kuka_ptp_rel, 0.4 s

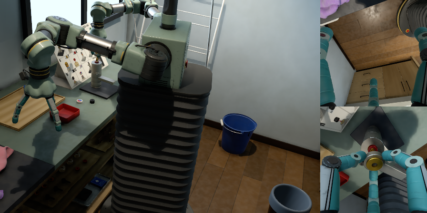R joints 96 68 -99 112 -122 104 9, 432 -376 1020, 0 0 -100, -100 -3 0, 34, tips 0 -23 146, 21 13 146, -23 13 146. L joints 101 -4 80 110 -64 -119 22, 348 492 1138, 0 0 -100, 0 -100 0, 142, tips 0 82 147, 71 -41 147, -71 -41 147. Torso joints 437. Base. Camera -111 1419 1786, 8 -86 -50, -98 -15 11

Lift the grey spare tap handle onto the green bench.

R: PTP_REL {A1 6.16, A2 10.76, A3 -1.76, A4 4.54, A5 -1.06, A6 5.62, A7 -21.10}
R: GRIP(19.2)
L: PTP_REL {A1 0.01, A2 -0.01, A3 -0.04, A4 0.09, A5 -0.01, A6 -0.02, A7 -0.07}
